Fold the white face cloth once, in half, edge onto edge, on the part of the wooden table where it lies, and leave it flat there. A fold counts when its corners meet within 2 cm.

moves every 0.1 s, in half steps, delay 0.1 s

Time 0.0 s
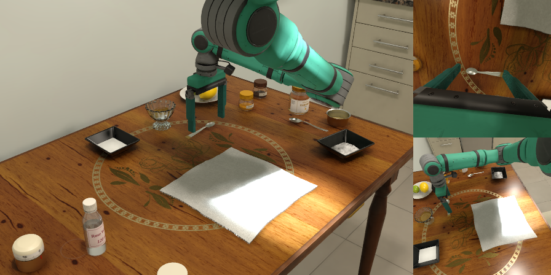C529 R500678588500600500431500427128e582623540

hold
R500482500e510476514
R500456500e523436534
R500428498e529406545
R501408492498500500496e520414542
R503408468494500497500
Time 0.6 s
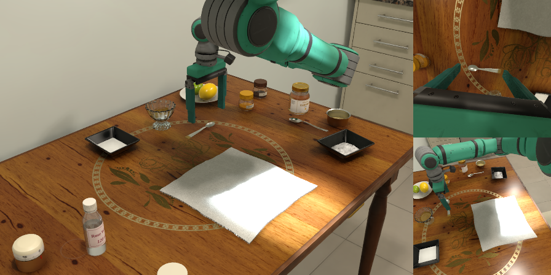C529 R500664588501600500431500427124e587607548

R504424434491500493494
R509450408488498488500e510452516
R511476392486498486492e509448518
R514490385482500483500e499470516
R513496383479500480493e487486518
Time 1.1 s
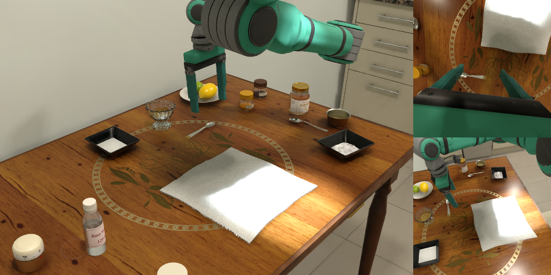C529 R503652564511599491432501427110e589596552

R513496383479500480500e480484525
R513498383479500478493e474492526
R513498383477500478500e468478535
R511498382475498478494e461472542
R513496383475498476500e451494541
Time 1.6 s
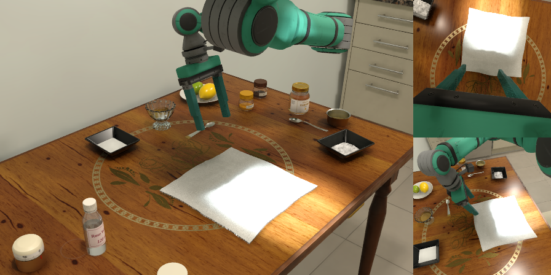C529 R506651534530592474432501426090e582591560

R512498384474500474495e442524533
R510504384474500474500
R510510386474500476495
R510520388477500478500e440534523
R509528390481500481497e438526522
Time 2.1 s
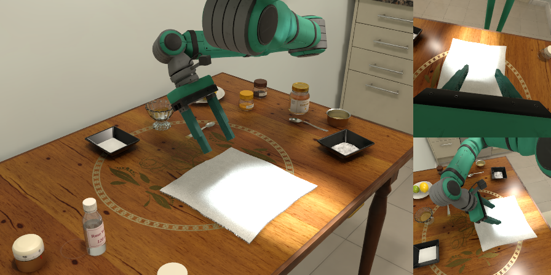C529 R509653504549576456433500426080e566599567

R511536392484500483500e444546507
R511542394486500486497e455570489
R508546398488500488500
R507548402489500492500e451556490
R507542416493500495500e449532500
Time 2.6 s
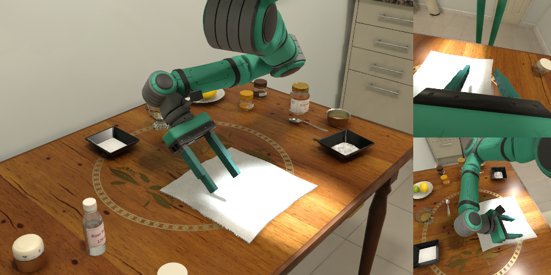C529 R512665476558563449434500425074e551615566

R506534434495502495500e462530496
R503522456496502497500
R501512478498502500497
R499504494498500500497
hold
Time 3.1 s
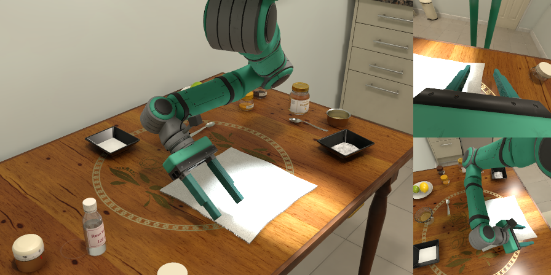C529 R514670466560560447433500425071e545620565

hold
hold
R500500500
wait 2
R513522494505500505465
R524546488509498509500
R520552489
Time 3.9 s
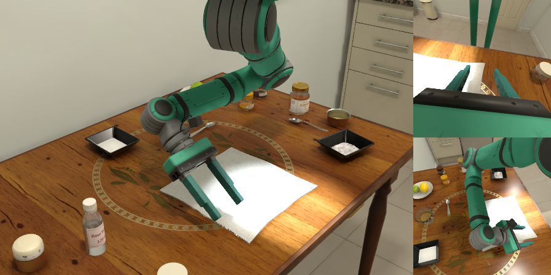C529 R515673465559562448434500425051e548621564

R511546494
R504536499e503502496
R502522500
R500512502502500502500
hold
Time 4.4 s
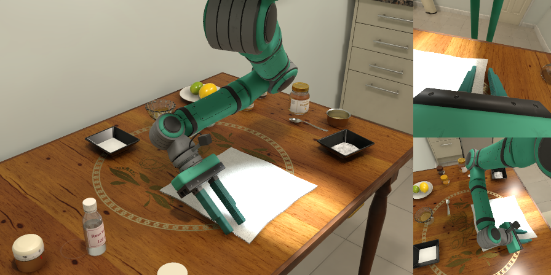C529 R518682464559563449434500425036e548622563

hold
R503510505502500502493
R505508509502500502483
R505508509
R505508507499502504491
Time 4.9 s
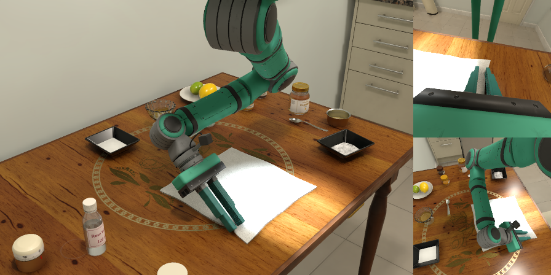C529 R519682465559563450434501425019e549621563

R507508509
R505508509502500502495
R505508507502498502495
R502508502502500502500
hold
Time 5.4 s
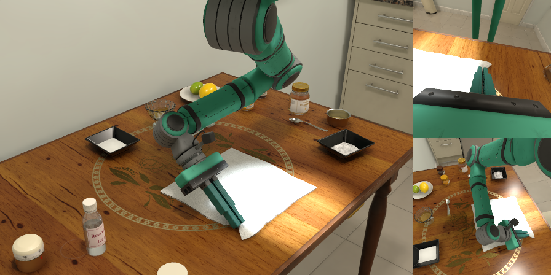C529 R520682466558563449434499425005e552619563

hold
R502508502502500500490
hold
hold
R503504505
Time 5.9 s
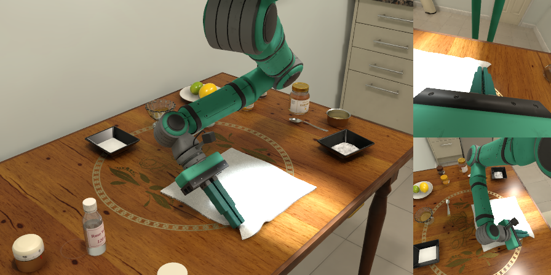C529 R520682466558563448434500425004e552619563

R510484512498498500500
R519458521490498496500
R529434531483500495500e544440517
R536422540477500494500
R543420545473498494500
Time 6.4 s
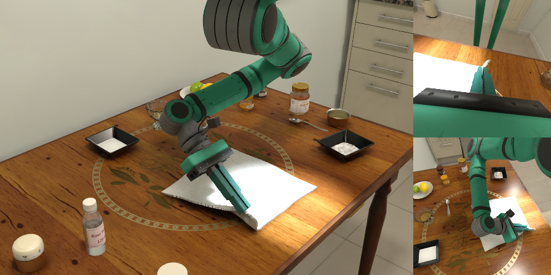C529 R525670473559556443434493425004e561607566

R547424550473496494500
R550430555472496496500
R554438557472496500500
R559460560475498506500
R563482563480498511500
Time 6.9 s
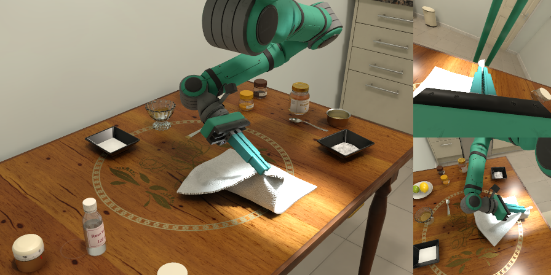C529 R539654487561542432436475427004e581586562

R563508565489502518500e599462425
R559526562498504526500e608488396
R551534547502506525500e591498399
R537532534503504519500e558500426
R521520522502502512500e531502458
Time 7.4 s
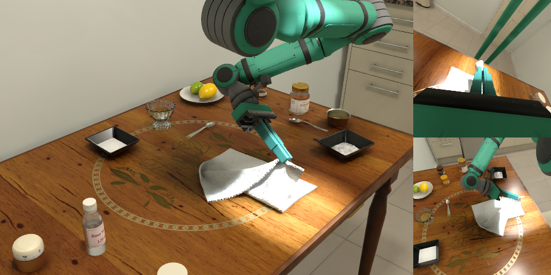C529 R553659501549549428439460432004e604581540

R509510509
hold
hold
hold
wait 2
R513516510503502505500
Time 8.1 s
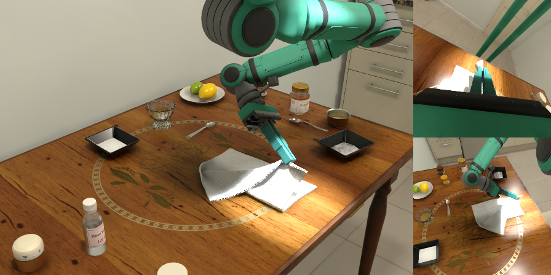C529 R554661502547551428440459432004e605581538

R523534520507504507500
R525550520509504507500
R520556517509504507500
R513554510510502504500
R505546505510502502500
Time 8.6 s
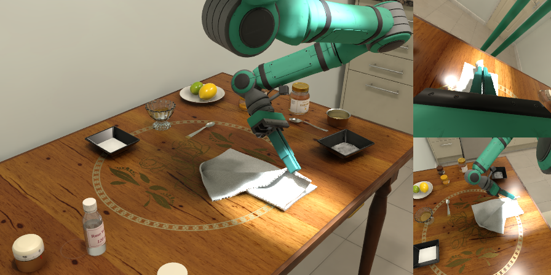C529 R559673506542558430439460431004e609583531

R500528502506500499500
R500510502
hold
hold
R500500500500500500526
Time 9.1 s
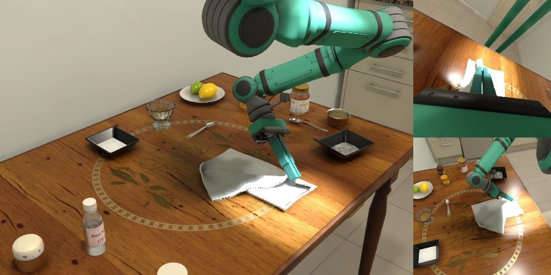C529 R559676507542559431439463430004e609585531

hold
hold
hold
R498494500
R494476501503498496500
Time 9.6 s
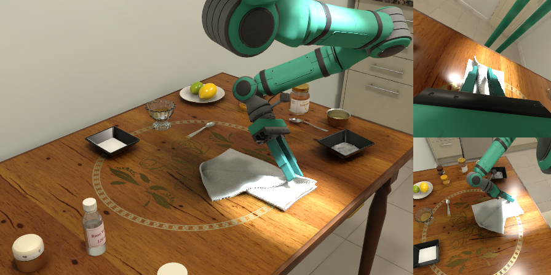C529 R559676507542559431439463430030e609585531

R489458504506496491510
R475450506508490487500
R459454506513486484510
R439472502517482484500
R423492498518478487507
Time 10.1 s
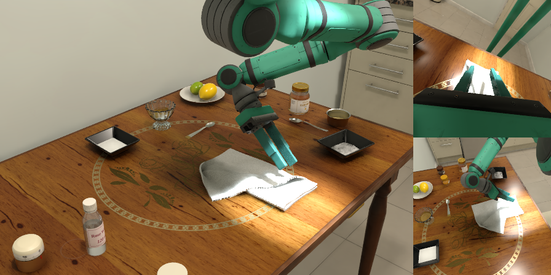C529 R551666508555561443443477421048e600585544

R414500494518476489500
R408502491515474492506
R407502489515474496500
R407502487514474500506
R407502487512474502500
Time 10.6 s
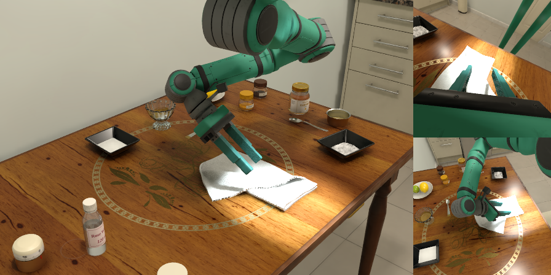C529 R526666506570564468463494407067e565603566

R411504488510474504503e345548542
R427504488510478504500e362516539
R447504492507484505500e387488535
R468502497503490505500e429476525
R486500500e465476517
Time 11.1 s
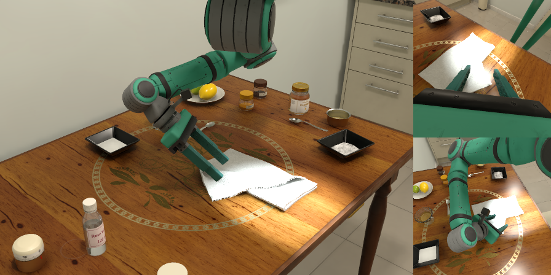C529 R509667503572568486481500402070e531607575

R496500499e489484508
hold
hold
hold
R507504497500490500491e474486508
R513512494500480502479e447476516
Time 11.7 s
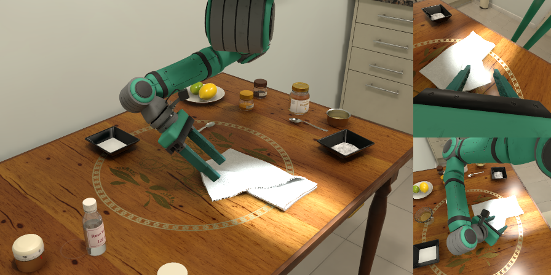C529 R509667503572568486481500402070e528604577

R515518492500474502500e440486511
R518522489499472504488e437496504
R522532489501470504500e442512497
R522542491499472504500e453524489
R517548495500482502500
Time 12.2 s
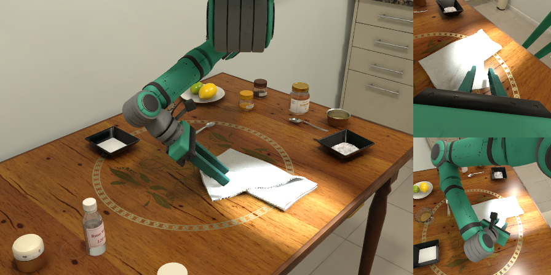C529 R514674500571570505506500400037e512605577

R511548498
R506536501
R500520502500500502492
R497508506
R499508508498500502490
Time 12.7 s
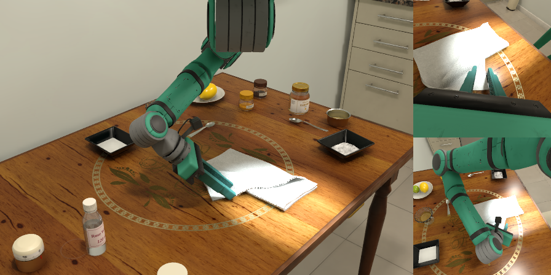C529 R516682500571570509512501401029e512608576

R498508512
R498508510500502502491
R498508512
R498508510500500502495
R499508508500500502495
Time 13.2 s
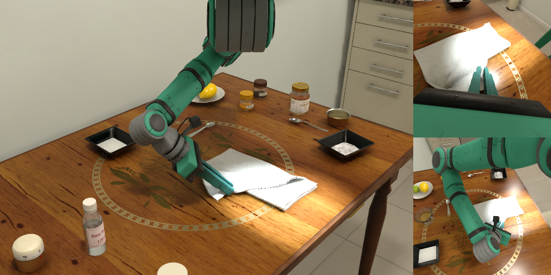C529 R516682503571570509512501401005e513606577

hold
R499508504
hold
R499508504500500502490
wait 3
R500484510500504500500e511478510
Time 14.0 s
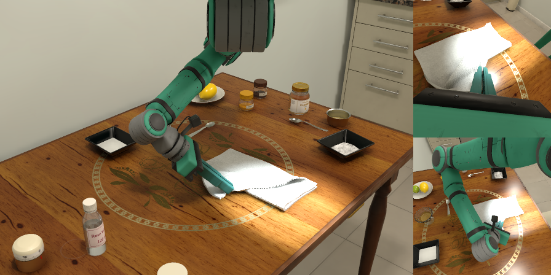C529 R516682503571570508512499401004e514606577

R503458521497508495500e525456518
R507434532491514493500e555434525
R508424540487520492500e581418523
R511428548485524496500e605410517
R512438553482526497500
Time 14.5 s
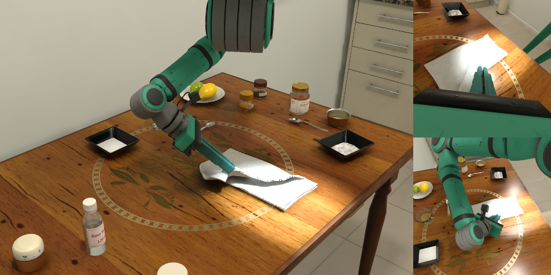C529 R517667512573567492498491400004e530588582

R512450554482528499500e624436487
R510460552482528501500e626466471
R512474551483528503500e615488464
R511488548485528504500e597496461
R509502546487528506500e583500463
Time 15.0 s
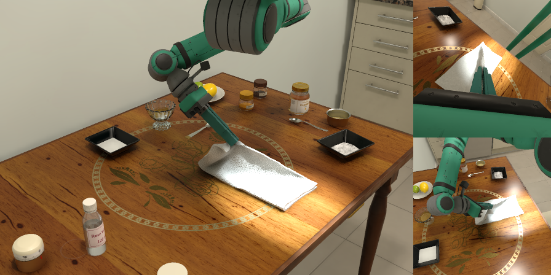C529 R520658526566565463473475407004e561579575

R510512542489528508500
R510516540492528511500
R508520538494528513500
R508524538498530514500
R508532540500530512500
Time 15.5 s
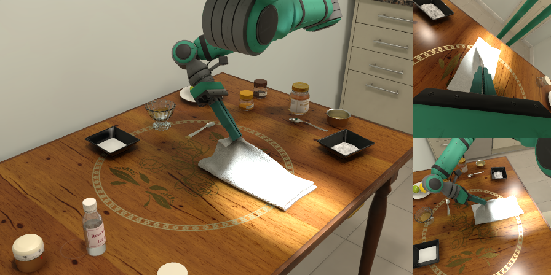C529 R522662535549567444455464418004e576580567

R510546542503530509500
R508558542503528507500
R507558532503520505500
R505548519504512503500
R501528508504506501500
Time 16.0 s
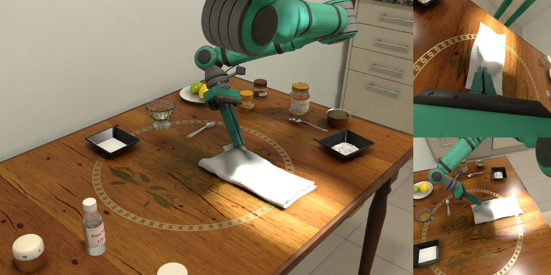C529 R524676545529570435439462430004e586587558

R499510504
hold
hold
R500498500500500500526
hold
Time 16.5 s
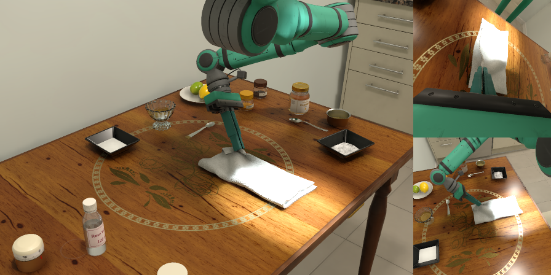C529 R524677546529571436439463430022e586588558

hold
hold
R498496502500500498508
R493472505503500494500
R486446512506498489528
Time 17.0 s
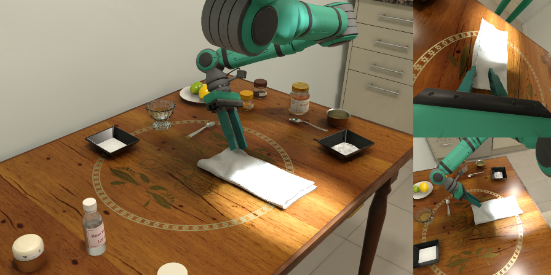C529 R524676546530571436438463430038e586588558

R477422519509498479500e469476531
R468412521513496472538e450472545
R467416519514496466500e432462556
R467428519514498464530e424470555
R471446514511498469500e435488540
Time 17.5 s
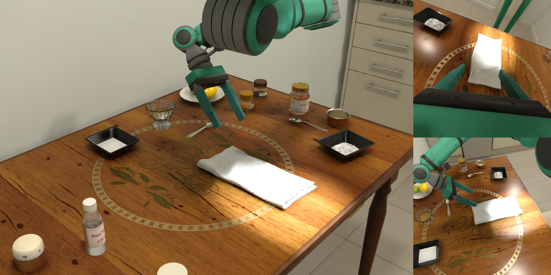C529 R516654551550568446434489426126e572578570

R478464509508500477500e451498527
R487480504504500486500e471500516
R493492503
hold
hold
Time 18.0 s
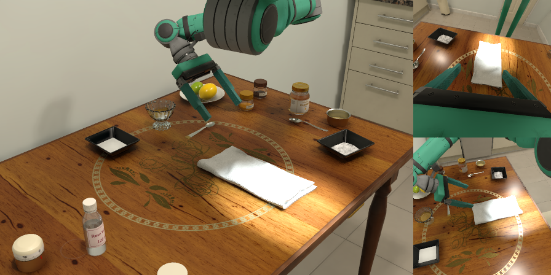C529 R513649553557565449434500425126e565577574

hold
hold
hold
hold
hold
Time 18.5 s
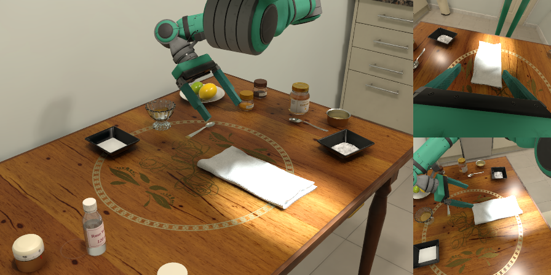C529 R513649552557564449434500425126e565577574

hold
hold
hold
hold
hold
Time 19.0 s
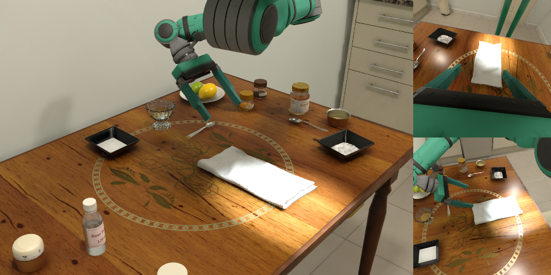C529 R513649552557564449434500425126e565577574

done
